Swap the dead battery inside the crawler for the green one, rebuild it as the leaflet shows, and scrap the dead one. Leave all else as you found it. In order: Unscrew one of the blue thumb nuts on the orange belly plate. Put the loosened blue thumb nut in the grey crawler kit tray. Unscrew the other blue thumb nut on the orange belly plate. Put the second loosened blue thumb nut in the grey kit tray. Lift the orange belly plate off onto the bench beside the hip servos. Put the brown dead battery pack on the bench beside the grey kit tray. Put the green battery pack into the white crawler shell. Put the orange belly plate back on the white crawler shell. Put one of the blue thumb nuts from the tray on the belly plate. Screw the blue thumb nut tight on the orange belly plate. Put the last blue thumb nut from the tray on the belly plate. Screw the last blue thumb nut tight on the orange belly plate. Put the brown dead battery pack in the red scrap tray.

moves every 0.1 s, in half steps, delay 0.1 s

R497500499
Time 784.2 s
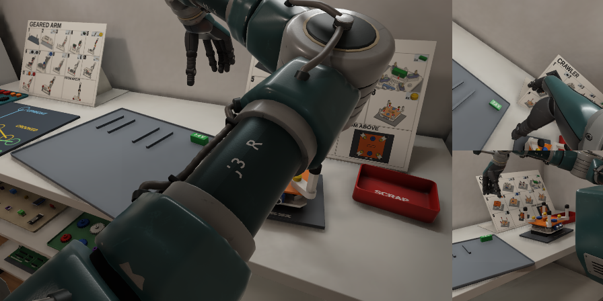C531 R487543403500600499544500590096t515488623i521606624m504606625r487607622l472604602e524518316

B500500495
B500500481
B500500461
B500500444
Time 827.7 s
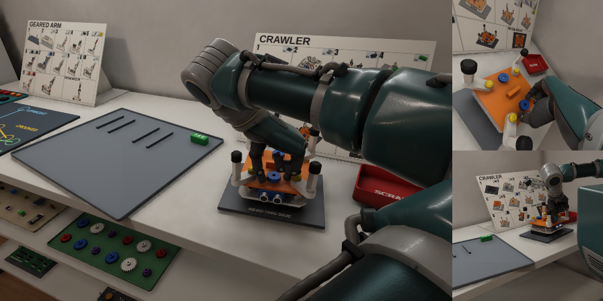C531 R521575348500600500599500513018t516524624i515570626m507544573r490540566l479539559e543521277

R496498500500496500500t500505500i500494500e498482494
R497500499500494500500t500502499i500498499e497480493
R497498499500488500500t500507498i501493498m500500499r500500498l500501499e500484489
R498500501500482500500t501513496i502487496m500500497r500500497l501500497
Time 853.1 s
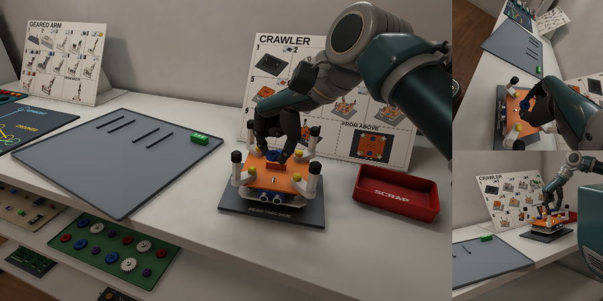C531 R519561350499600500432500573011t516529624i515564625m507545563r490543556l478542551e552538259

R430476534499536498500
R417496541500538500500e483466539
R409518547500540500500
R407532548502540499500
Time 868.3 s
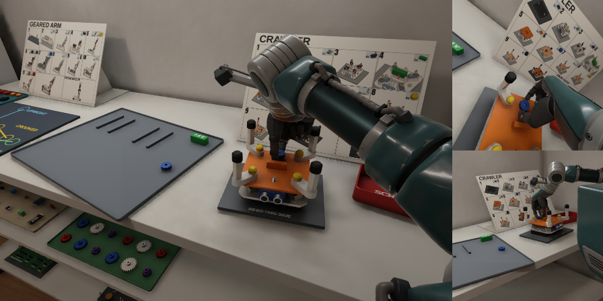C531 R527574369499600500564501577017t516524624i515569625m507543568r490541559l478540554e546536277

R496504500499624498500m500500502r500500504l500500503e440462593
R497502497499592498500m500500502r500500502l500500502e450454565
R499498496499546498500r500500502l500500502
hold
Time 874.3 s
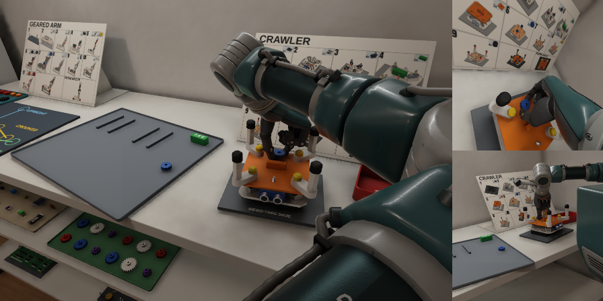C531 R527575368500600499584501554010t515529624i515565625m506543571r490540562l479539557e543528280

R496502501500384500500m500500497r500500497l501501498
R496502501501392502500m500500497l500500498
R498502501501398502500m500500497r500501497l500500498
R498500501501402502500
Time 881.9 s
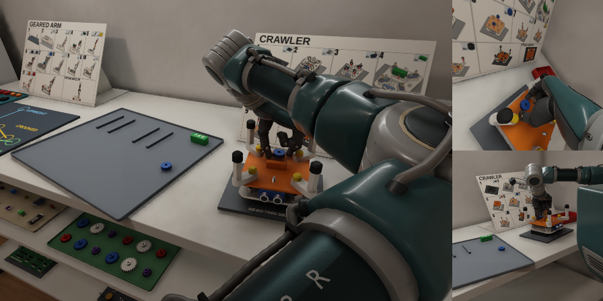C531 R527575368500600500599500514013t515527625i515567626m506543574r490540566l479539560e537530290

R498500501500494500500t501507498i501493498m500500499r500501499l500500499e502482493
R497500499500488500500t501513496i502488496m500500497r500500497l500500497e504488490
R497500499500478500500t501517495i502485495l501500497
R498500501500444500500i502486496m500500497r500500497
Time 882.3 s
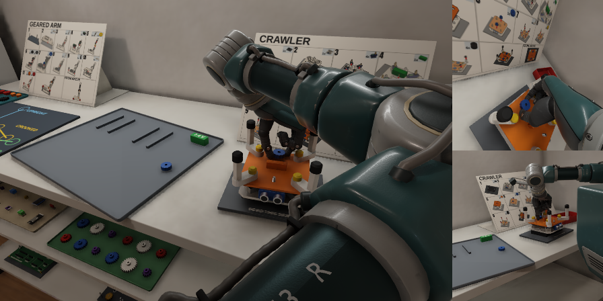C531 R527575368500600500598500518011t515528624i515565625m506544573r490540564l479539558e538527289

R498500501500404500500t501515496m500500497r500500497l501501498
R498500501500380500500m500500497l501500498
R498500501500376500500m500500497r500500497l500500498
R496500501501382502500m500500497r500501497l500500498
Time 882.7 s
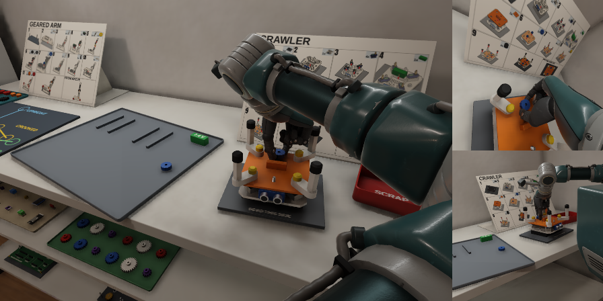C531 R527575368500600499572501569010t516529624i515564625m507544569r490540561l479540555e545530276

R496500501501392502500
R496500501501398502500t500515496m500500497r500501498l500501498
R497500499503400501500
R497500499503402501500
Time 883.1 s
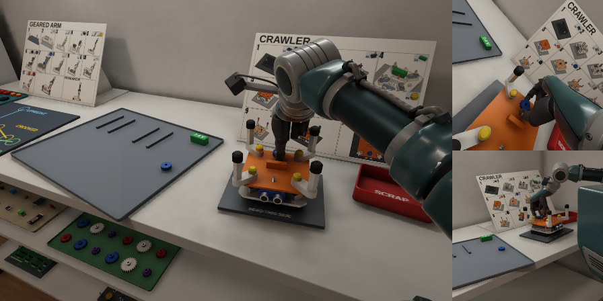C531 R527575369500600499503501600010t516529624i515564625m507544566r490541558l479540553e550537267

R497500499500400500500m500501498r500501499l500501499
R496500501499394498500e472548565
R496500500500410500500
R496502500501450502500t499514496r499501499l500501499
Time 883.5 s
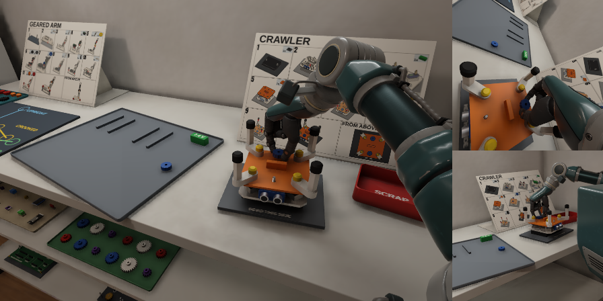C531 R527575369500600499437501578010t516529624i515565625m507545563r490541557l478541552e548545273

R495500498500484500500
R497500497
hold
hold
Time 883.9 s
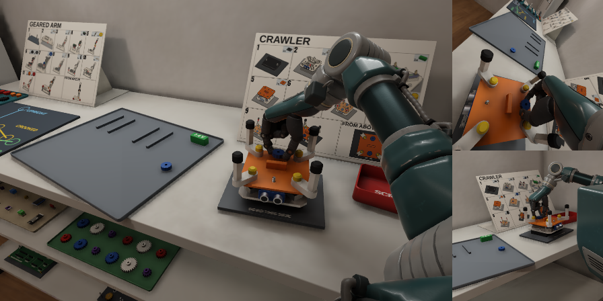C531 R526575368499600500421499562010t515529624i515564625m507545563r490542556l478542551e545547278

R498500501499512498500t500512497i502488497r500501500
R498500501499530498500t500504499i501496499
R498498501499560498500t500499500i500501500r500499500
R500496500502586499500r500499500
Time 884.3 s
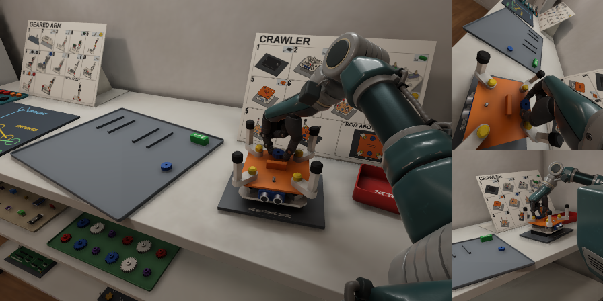C531 R526575369500600499427500569011t515529624i516565625m507545563r490543556l478542551e546547276

R500496500502600499500t501499500i500502500
R496496500502602499500t501498500i500502500
R494496500500602500500t501497500i500503500
R496496500500606500500i499502500
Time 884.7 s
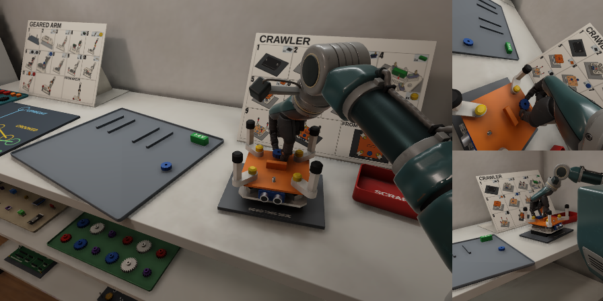C531 R527574368500600499484501599014t515527624i516567625m507545563r490542556l478542551e550544267

R496498501500608500500t500498500m500499503r500499502l500499502
R496500501500616500500m500499507r500499506l500499503
R496500501500622500500m500498507l501498506
R497500499499626498500m500500506l501499503
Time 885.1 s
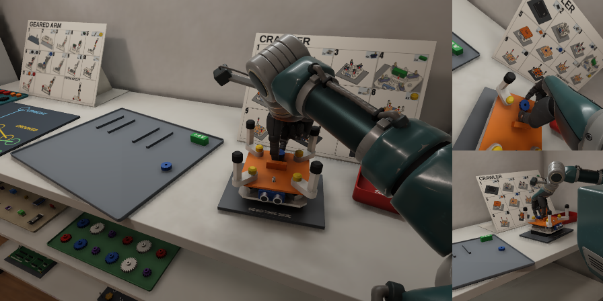C531 R527574368499600499556501583017t515524624i515569625m507544566r490541558l478541552e548539273

R497504497499624498500m499500505r500500502l501498504e443464589
R497504497499588498500r500500502l501499503e455458561
R497500499497540499500r500500502
Rr500500502l500500502
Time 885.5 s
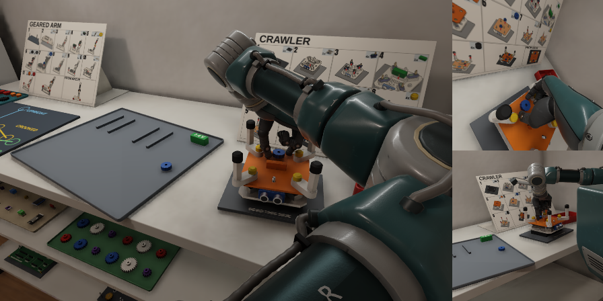C531 R527575369500600501598500518017t515524624i515570625m506543573r490541563l479539558e538533289

Rr500500502
Rt500502500i500498500
R496498500t500505500i500495500
Re499488498
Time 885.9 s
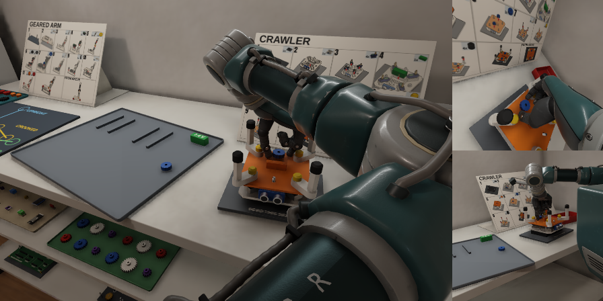C531 R527575368500600500599500514016t515525624i515569625m506543573r490541565l478539559e538532290

R497498499500496500500t499505500i500494500
R497498499502494499500t500502499i500497499e502480493
R497500499500488500500t500508498i501492498m500500499r500500499l500500499
R497500499500478500500t501514496i502487496m501500497r500500497l501500497
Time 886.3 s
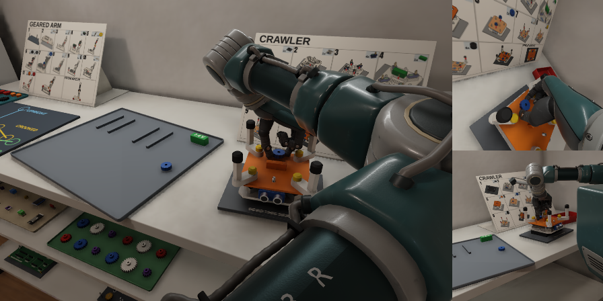C531 R527575368500600500598500519011t516528624i515565625m506543573r490541565l478539559e538528288

R498500501500444500500t501515496i502486496
R498500501500406500500t500516495i502485495m500500497r500500497
R498500501500382500500t501516496m500500497r500500497l501501497
R498500501500376500500m500500497
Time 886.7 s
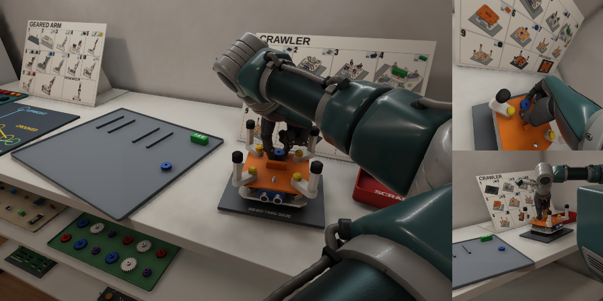C531 R527575368500600499573501569010t516529624i515564625m507543570r490541562l479539556e545531277

R498500501500382500500m500500497r500500497
R498500501503390501500m500500497r500501497l500500498
R498500501503398501500
R498500501501402502500t500515495m500500497r500501497l500500498
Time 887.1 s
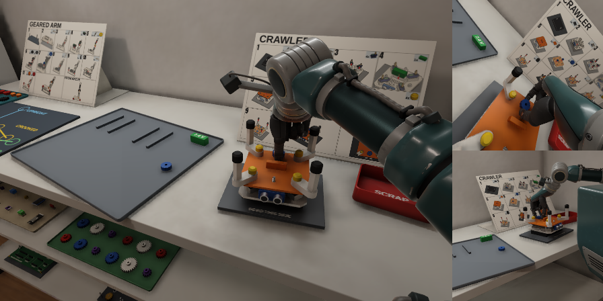C531 R527575368500600499511501599010t516529624i515564625m507543566r490541559l479540553e550536268

R498500501501402502500
R497500499501400502500
R497498499500394500500m500501499r499501499l500501499e474542564
R496498500500410500500
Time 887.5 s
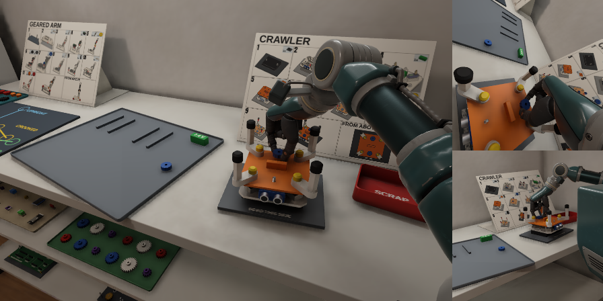C531 R527575368501600500445500583009t516530624i515565625m507543564r490542557l479540552e549543269

R496500500499448503500
hold
hold
hold
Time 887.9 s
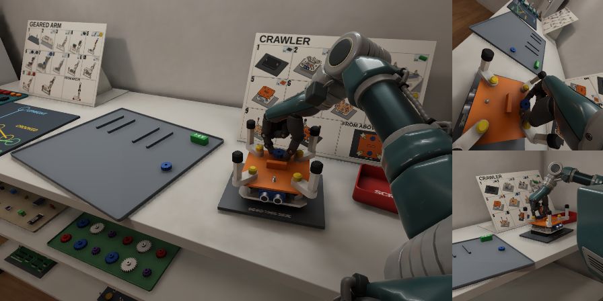C531 R527575369500600500421500562010t516529624i515565625m507544563r490542556l478541551e545547278

R496498500500514500500t500508498i502491498
R496498500500530500500t500501500i500499500
R497496499499560498500t501499500i500501500
R498496501499586498500t501499500i499502500
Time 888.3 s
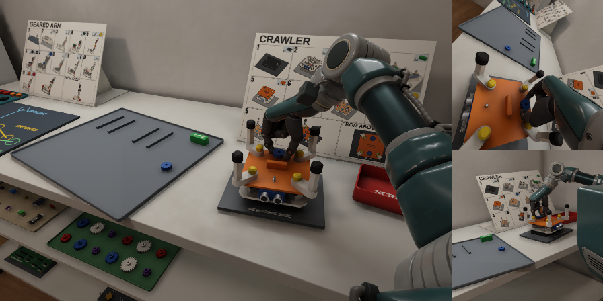C531 R527575369500600500431500572012t515528624i515565625m507544563r490542556l478541551e546547276

R497494499502600499500t502498500i500502500
R496496500503602501500t501498500i500502500
R496496500500602500500e504484494
R496498501500606500500
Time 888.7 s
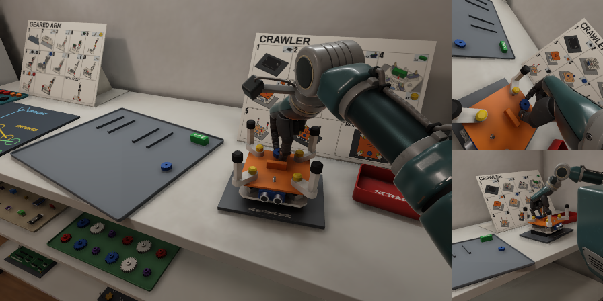C531 R527574368500600500493500600015t516526624i515568625m507544563r490542556l478541551e550544267

R496500501500610500500t499499500m500499505r500500503l500500503
R496500501500616500500t499498500i500501500m500499507r500499504l500499503
R496500500500622500500m500499508r500500505l501498506
R496500500499626498500r500500504e450472591
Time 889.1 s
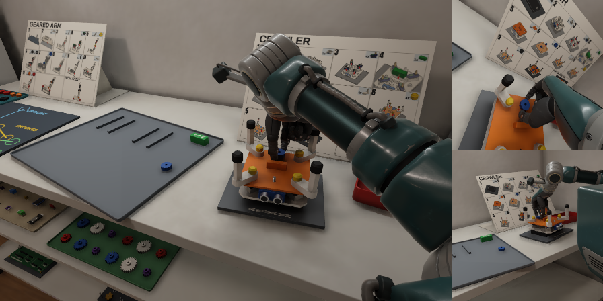C531 R527574368499600500565501576017t516525624i515569625m507543569r490542559l478540554e548540274

R495504498497624499500m499501503r500500504l501499504e443444585
R497502499497588499500m499500502r500500502e455444559
R499498498499540498500m500500502r500500502l500500502
Rm500500502
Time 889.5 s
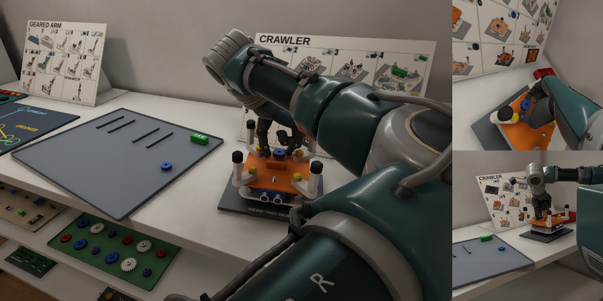C531 R526574369500600500599500515018t515524624i515570625m506543573r490542564l479539559e538531289

hold
Rt500501500i500498500r500499502
Rt500504500i500495500e498494501
hold
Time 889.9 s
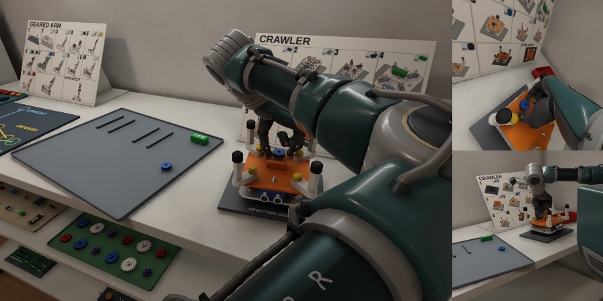C531 R527575368500600500599500514016t515525624i515568625m506543574r490541566l478539560e538530290

R497498499500496500500t500504500i500495500e500486496
R497500499498494501500t500504500i500496500e500478494
R497500499498488501500t500503499i501495498r500500499
R497500499500478500500t500509498i501489497m500500497r500500497l501501498
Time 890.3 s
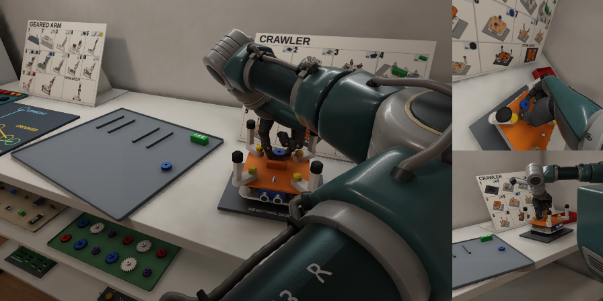C531 R527574368500600500599500517012t516527624i515565626m506543574r490541566l478539560e538528289

R498500501500444500500t501514496i503484495
R498500501500406500500i502485496m500500497r500500497l501500497
R498500501500380500500t500515496i502485496m500500497r500500497l501500497
R496500500500374500500m500500497
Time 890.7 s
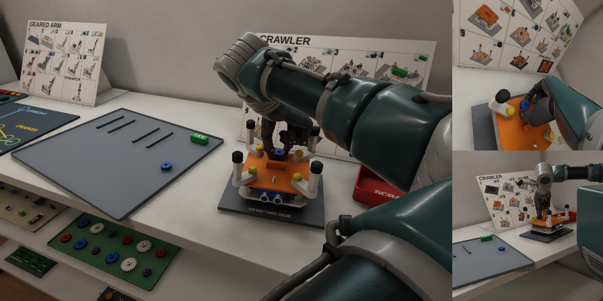C531 R527575368500600499580501560010t516528624i515564625m506543571r490541563l479539557e543528281

R496500500500382500500m500500497r500500497l500500498
R498500501501392502500i503485495m500500497l500500498
R498500501501398502500i503484495m500500497r500501497l500500498
R498500501501402502500
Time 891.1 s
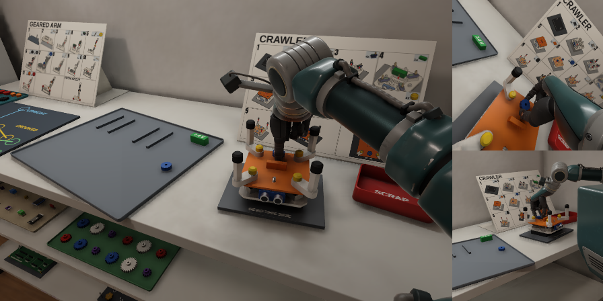C531 R527575369500600499511501599010t516529624i515564625m506544567r490540560l479540554e550535267

R497500499501404502500m500500497r500501497l500501498
R497500499501400502500
R497500499500394500500e474548564
R496500500500410500500m500501498r500501499l500501499
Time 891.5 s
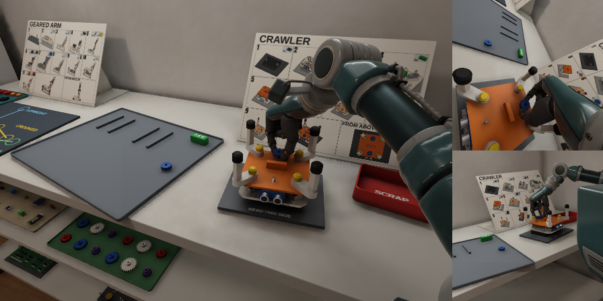C531 R527575369500600500445501583010t516529624i516564625m506544564r490542557l478540552e549542270

R496500500501450502500
hold
hold
hold
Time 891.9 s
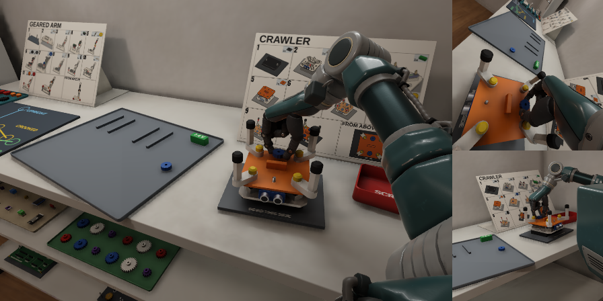C531 R527575369499600500422499562011t516529624i516564626m506545562r490542556l478541551e546547278

R497500499
hold
R499502498499498498500
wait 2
R499500498500514500500t500512497i501488496
